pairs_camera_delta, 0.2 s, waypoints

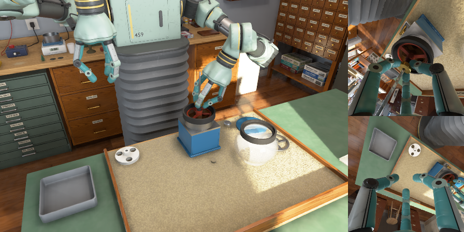R -178 -105 640, 3 84 55, 92 -23 31, 36, tips 0 -26 147, 22 13 147, -22 13 147. L 88 -45 842, -43 77 46, 90 33 29, 23, tips 0 17 146, 18 -11 146, -17 -10 146. Base. Camera 1393, -3 -84 -55

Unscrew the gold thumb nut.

R: position x=+0 y=+0 z=+0 grip=+1 index index_x=+0 index_y=+0 index_z=+0 middle middle_x=+0 middle_y=+0 middle_z=+0 | L: position x=+1 y=-2 z=+2 rotation rx=-0.5 ry=-24.5 rz=-15.5 grip=-15 thumb thumb_x=+0 thumb_y=-12 thumb_z=-5 index index_x=-20 index_y=+9 index_z=-11 middle middle_x=+16 middle_y=+7 middle_z=-8 | base forward=+0 left=+0 turn_left=+0.0
